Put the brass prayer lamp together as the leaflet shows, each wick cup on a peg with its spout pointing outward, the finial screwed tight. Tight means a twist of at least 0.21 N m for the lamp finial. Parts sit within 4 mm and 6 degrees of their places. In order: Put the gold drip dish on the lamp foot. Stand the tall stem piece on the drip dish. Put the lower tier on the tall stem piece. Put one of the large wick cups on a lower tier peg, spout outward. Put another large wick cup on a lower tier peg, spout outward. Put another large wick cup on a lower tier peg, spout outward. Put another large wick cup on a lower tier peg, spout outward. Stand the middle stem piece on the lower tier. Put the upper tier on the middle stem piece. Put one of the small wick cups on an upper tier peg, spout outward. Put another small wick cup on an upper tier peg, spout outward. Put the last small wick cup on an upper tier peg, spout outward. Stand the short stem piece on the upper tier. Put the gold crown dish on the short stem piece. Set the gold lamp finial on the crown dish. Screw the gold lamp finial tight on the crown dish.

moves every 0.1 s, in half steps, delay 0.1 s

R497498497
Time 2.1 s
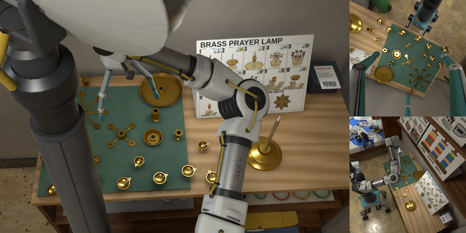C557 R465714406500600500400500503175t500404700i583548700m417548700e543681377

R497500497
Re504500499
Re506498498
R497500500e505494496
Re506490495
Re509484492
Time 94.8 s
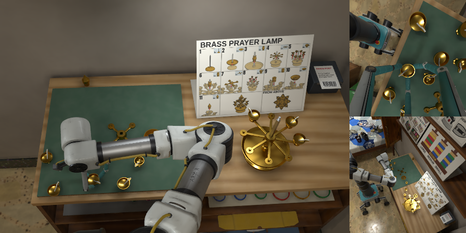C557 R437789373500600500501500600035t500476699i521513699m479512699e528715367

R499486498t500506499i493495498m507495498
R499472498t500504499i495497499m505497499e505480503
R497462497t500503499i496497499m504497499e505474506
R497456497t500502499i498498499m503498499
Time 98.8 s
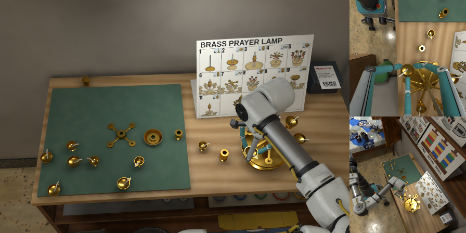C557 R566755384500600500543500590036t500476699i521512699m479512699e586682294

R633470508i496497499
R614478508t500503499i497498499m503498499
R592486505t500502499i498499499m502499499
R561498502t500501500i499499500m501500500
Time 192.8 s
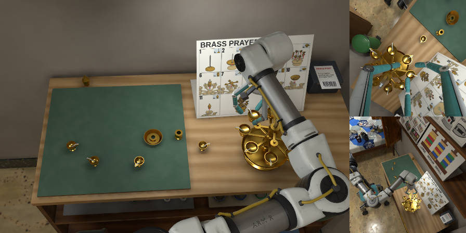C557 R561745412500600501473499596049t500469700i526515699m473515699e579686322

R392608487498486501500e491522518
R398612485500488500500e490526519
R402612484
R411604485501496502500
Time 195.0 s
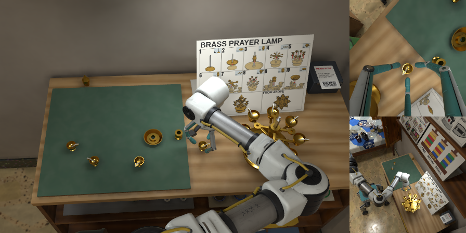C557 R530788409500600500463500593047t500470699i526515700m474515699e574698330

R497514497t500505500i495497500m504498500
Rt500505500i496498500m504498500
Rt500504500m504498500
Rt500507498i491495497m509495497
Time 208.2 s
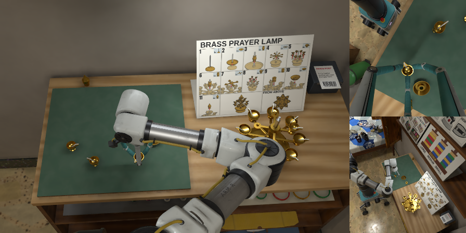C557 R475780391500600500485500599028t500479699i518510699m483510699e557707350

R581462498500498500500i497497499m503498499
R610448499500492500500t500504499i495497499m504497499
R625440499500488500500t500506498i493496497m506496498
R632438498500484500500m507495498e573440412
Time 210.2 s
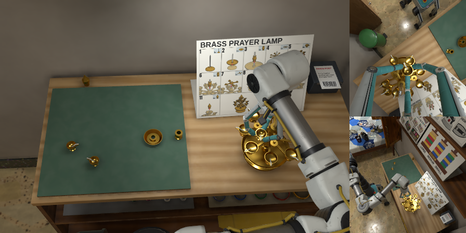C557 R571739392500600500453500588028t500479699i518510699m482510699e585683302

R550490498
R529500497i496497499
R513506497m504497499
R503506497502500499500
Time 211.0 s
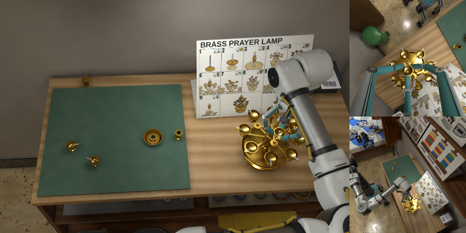C557 R582737392500600500453500588028t500479699i518510699m482510699e586682301

Rt500504499i496497498m504497498
Rt500505499i495497498m505496498
Ri494496498m506496498
Rt500507498i493495498m507495498
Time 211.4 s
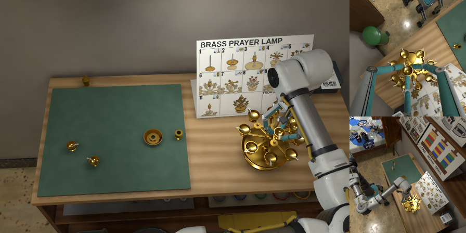C557 R582737392500600500453500588028t500478699i518510699m482510699e586682301

Ri492495497m508495497
R499498498m507495498
R499508498i493495498
R499522498
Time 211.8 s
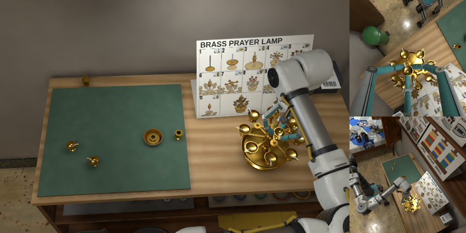C557 R582738392500600500453500588027t500479699i517510698m483509699e586682301

R497532497500498500500t500507498i492495497m509495497
R497538497
R497534497
R496526498
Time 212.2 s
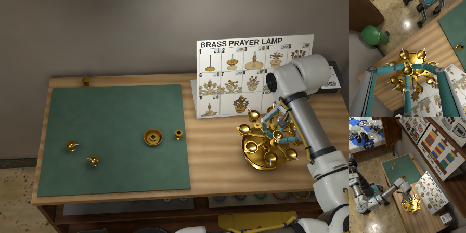C557 R582743392500600500452500588027t500479699i517510698m483510699e586682300

R496520498t500507498i492494497m508494497
R496514498t500508498m509494497
R499510498
hold
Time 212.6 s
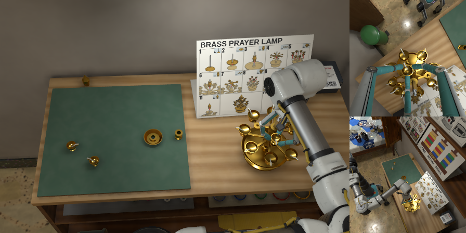C557 R581747392500600500452500588027t500479699i517510698m483510699e586683300

hold
hold
R497496497
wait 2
Rt500504499i496497499m504497499
R496494498t500499500i500500501m500500501
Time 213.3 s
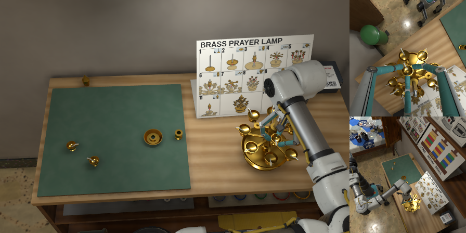C557 R582747392500600500452500588027t500479699i517510698m483510699e586683300

Ri501500500m499500500
Rt500498500i501501500m499501500
Rt500498500i502501499m498501499
Rt500497500i502501500m498501500
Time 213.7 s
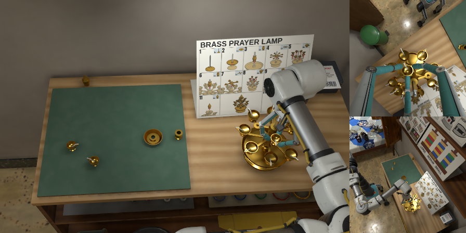C557 R582747392500600500452500588031t500477699i519511699m481511699e586683300

Rt500497500i503502500m497502500
Ri503502500m496502500
Rt500498500i503502500
Ri502502500m498502500
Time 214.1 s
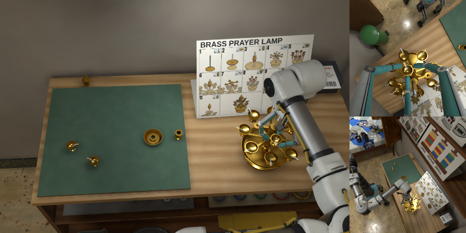C557 R581747392500600500452500588039t500474699i522513699m477513699e586683300

R499488498t500499501i502501501
R499472498t500499501m499501501
R491450495
R477432488
R450434476
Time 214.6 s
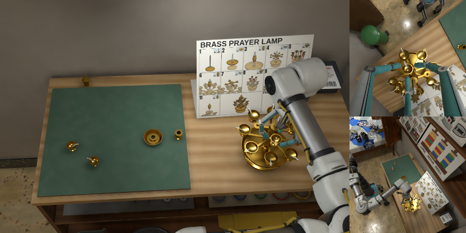C557 R582744392500600500452500588044t500472700i525514700m475514700e586682300

R419454463500498500500
R391482455500494500500
R371510453498490501500
R361528459498488501500t500497500i502501500m498501500
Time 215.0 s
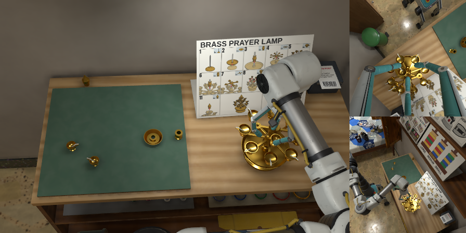C557 R571736388500600501451500587044t500472700i525514700m475514700e586681298

R355538468498486501500
R351542479498484501500
R351542487500484503500i501501500
R350542493500484503500e488516561
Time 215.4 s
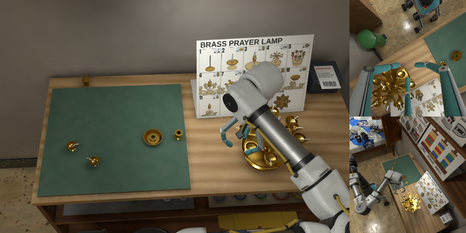C557 R550741382501600500445501583048t500469700i526515700m474515700e586682299

R351542497500484503500e485516574
R350542503500484500500
R351542507500484500500
R351542510500484500500
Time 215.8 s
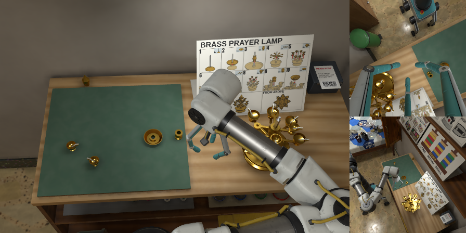C557 R526749382500600500438500578049t500469700i527515700m474515700e583685311

R351540510501484502500
R351542510501484502500
R351542510501484502500e436534609
R352542512501484502500e426540606
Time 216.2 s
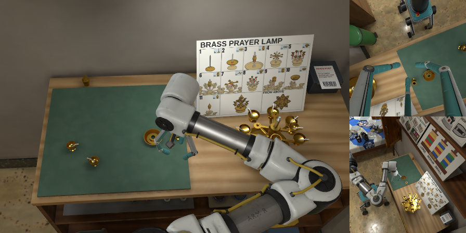C557 R503755384501600500431501573049t500469700i527515700m474515700e575691329

R352542512501484502500e420536604
R351542510501486502500
R351542510501486502500
R350542511
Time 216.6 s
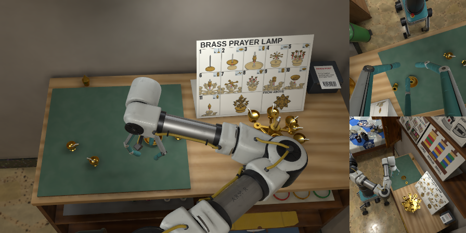C557 R480763386500600500425500566049t500469700i527516700m474515700e562697348

R351542513501492502500
R352542512
R357542511
R371540509
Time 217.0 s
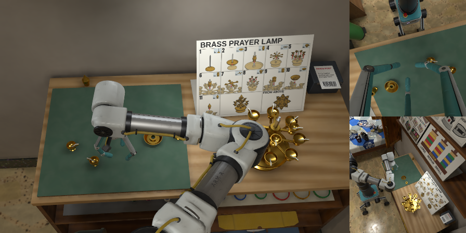C557 R457770388500600500422500563049t500469700i527516700m474515700e544704362

R393538507
R423534503
R452530501
R473524499e483508504
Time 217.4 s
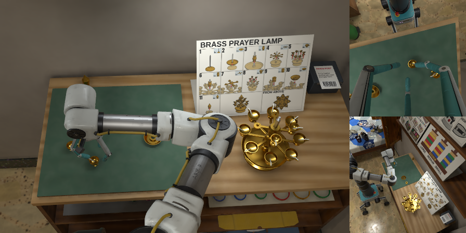C557 R439776390500600500422500562049t500469700i527516700m474515700e527709370

R487516500
R494510499500500500500
hold
hold
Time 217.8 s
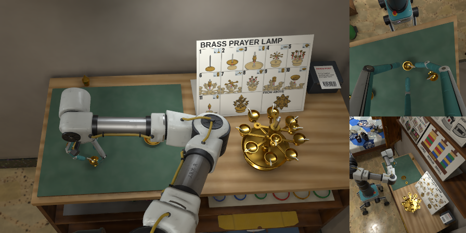C557 R435780390500600500422500562049t500469700i527516700m474515700e525710370

hold
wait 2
R497510497
R497524497
R497538497
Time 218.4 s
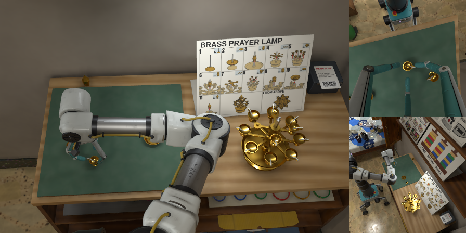C557 R435781390500600500422500562049t500469700i527516700m474515700e525711370

R499542498t500503500i497498500m503498500
R499536498t500506500i495497500m505497500
R499526498
R499514498t500506500i495497500m505497500
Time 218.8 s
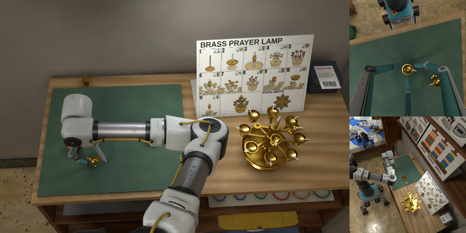C557 R435787390500600500422500562041t500473700i523513700m477513700e524714369

Rt500504499i496497499m505497499
Rt500513496i484491495m516491495
Rt500503499i497498499m503498499
Rt500506499i492496498m507496498
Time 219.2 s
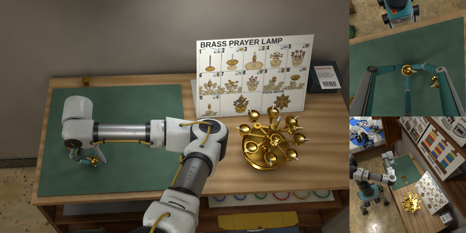C557 R435789390500600500422500562028t500479698i518510699m483510699e524715369

Rt500509498i489494496m511494496
R499492498
R499486498t500507498i490494497m510494497
R499472498t500506499i492495498m508495498
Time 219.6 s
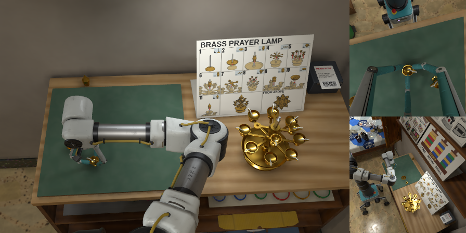C557 R435788390500600500422500562027t500480699i518510699m483510699e524715369

R497462497t500505499i493495498m508496498
R497458497m507497498
R497460497t500504499i494496498m506497498
R499472498t500503499i496497499m504498499
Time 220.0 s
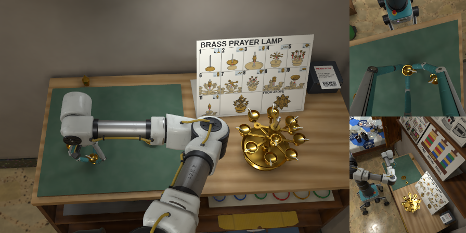C557 R435783390500600500422500562028t500480699i518510699m483510699e525713369

Rt500502499i496498499
Rm503498499
Rm504498499
Rt500505499i493496498m506497498
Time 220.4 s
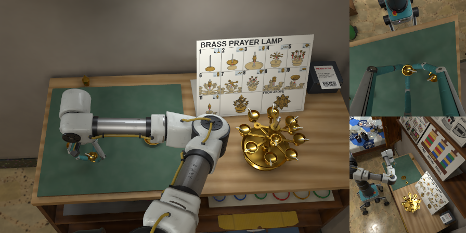C557 R436781390500600500422500562029t500479699i518510699m482510699e525711370

Rt500506499i492495498m508496498
Ri491495497
Ri492495498
Rt500504499i494496498m506497498
Rt500503499i495497498m504498498
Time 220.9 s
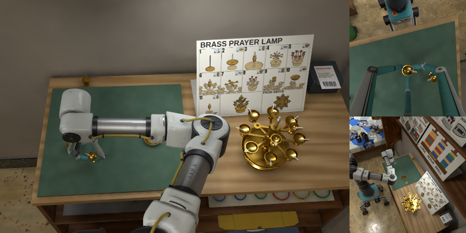C557 R435781390500600500422500562028t500480699i518510699m483510699e525711370

Rt500502500i496498499m503499499
Ri497499499
Rt500503499i495497499m505498499
hold
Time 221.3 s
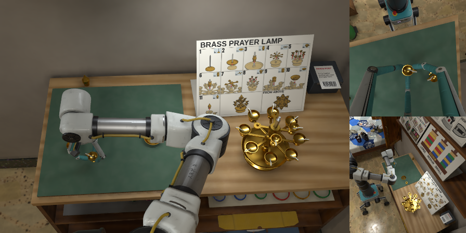C557 R435781390500600500422500562029t500479699i518510699m482510699e525711370

Ri496497499m504498499
hold
Ri494497498m504497499
R507496499m505497499
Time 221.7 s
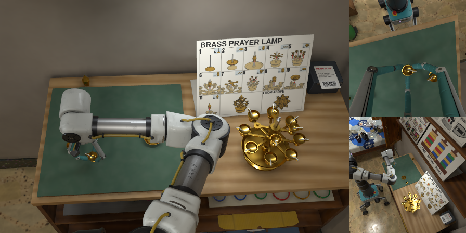C557 R435781390500600500422500562029t500479699i519510699m483511699e525711370

R521490501t500504499
R551482505m506498498
R584470509500498500500
R614462513
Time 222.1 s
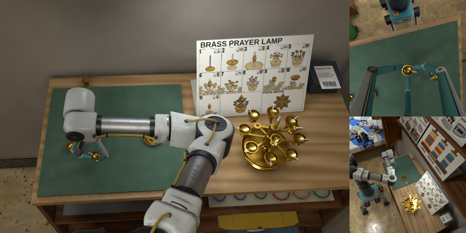C557 R440779391500600500422500562028t500479699i518510699m483510699e527711369

R631454515500496500500e614458446
R639452516500496500500i493496498e614454438
R641450515500494500500m506497499e611452430
R641450515500494500500e604454426
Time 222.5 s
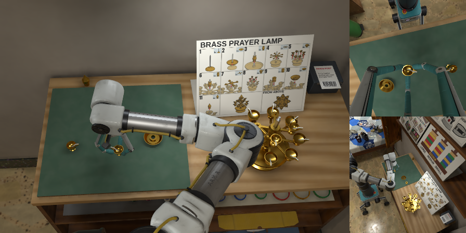C557 R460773394499600500421500561028t500479699i518510699m483510699e544705362

R641450515
R641452515499494498500
R642452516500494497500t500503499i494497498m505498498
R642450516500494497500i495497499m504498499
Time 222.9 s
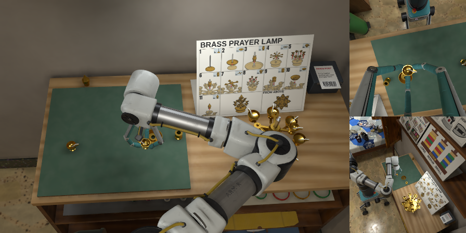C557 R483766396499600500419499558028t500479699i518510699m483510699e560698350

R642450516500494497500t500502500i496498499
R642450516t500503499i494497498m505498498
R641450515499494498500m506497498
R642450513500494500500t500503499m505498498
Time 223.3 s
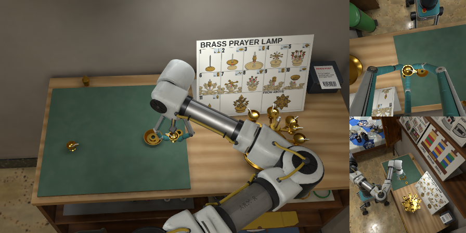C557 R506758399500600500417500556028t500479699i518510699m483510699e571693337

R642450513500494500500t500504499i493496498m506497498
R643450515t500506499i491495498m508496498e534470437
R642450516500496497500i490495497m509495498
R642452516500496497500
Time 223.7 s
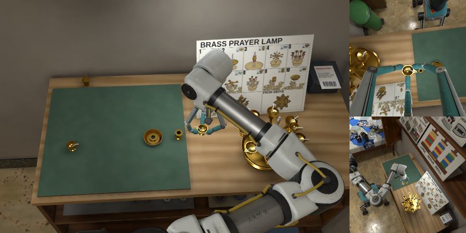C557 R528751402499600500415499553028t500480699i518510699m483510699e577689326

R641450515t500505499i492496498m507496498
R639450516t500503499i494497498m505498498
R637452513t500502500i496498499m504499499
R623458511t500501500i497498499m503500499
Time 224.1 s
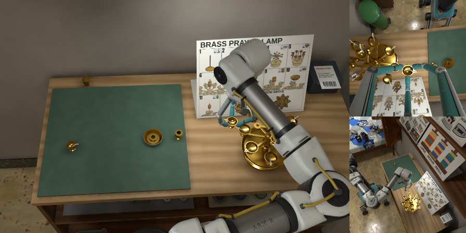C557 R551743405500600500414500552028t500480699i518510699m483510699e580685319

R603464509i498499499m502500499
R576470508t500501499
R552478504m501499500
R532486502t500502500i495498499m504498499
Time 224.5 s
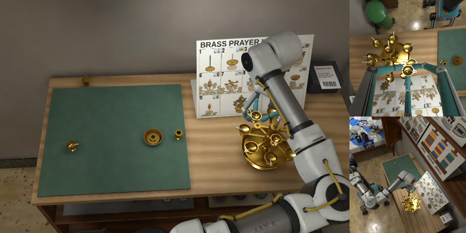C557 R567738407500600500414500552029t500479699i519511699m482511699e581684317

R516494500t500506499i491495498m509495498
R506500498
Rt500504499i493496498m507497498
Rt500502499i495498498m504498498
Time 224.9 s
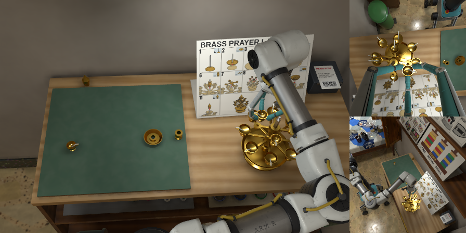C557 R571738408500600500414500552028t500480699i518510699m483510699e581684317

Ri496498499m504499499
Rm503499499
Rm504498499
Ri495497499
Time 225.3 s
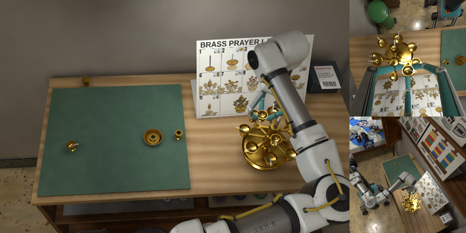C557 R571738407500600500414500552029t500479699i518511699m483511699e581684317

Ri494497498m505498499
hold
Rt500503500
hold
hold
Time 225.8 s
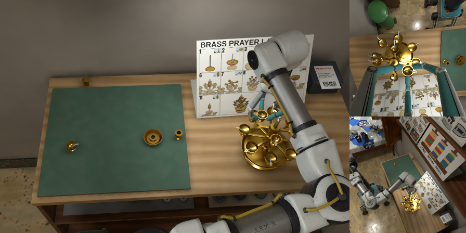C557 R571738407500600500414500552028t500479699i518510699m483510699e581684317

R496496498t500502499i496498499m504498499
R496494498i497498499m503499499
Rt500501499i498499499m502499499
Rt500501500i497499499
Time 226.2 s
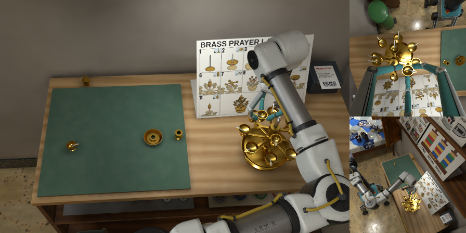C557 R571738408500600500414500552029t500479699i518510699m482510699e581684317

Rt500502500i495497499m504498499
Rt500505499i492495498m508496498
Rt500506499
R497500497t500504499i494497498m506498499
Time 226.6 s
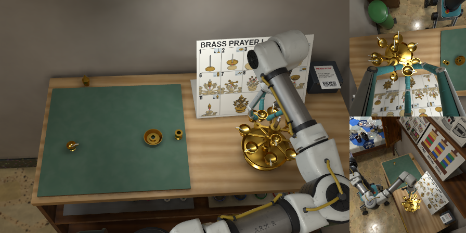C557 R571738408500600500414500552028t500479699i518510699m483510699e581684317

R497508497500498500500t500503499i495498498m504499499
R497520497t500502499i496498499m503499499
R499532498t500501500i497499499m502499499
R499536498
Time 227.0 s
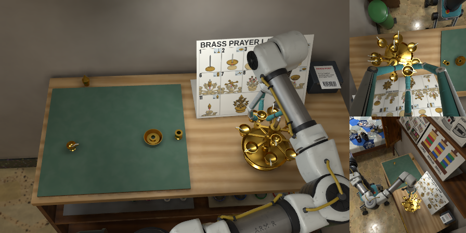C557 R571739408500600500414500551028t500479699i518510699m483511699e581685317

R499534498t500502500i495497499m504498499
R497526497t500503499
R497520497
R497514497t500502499i496498499m503499499
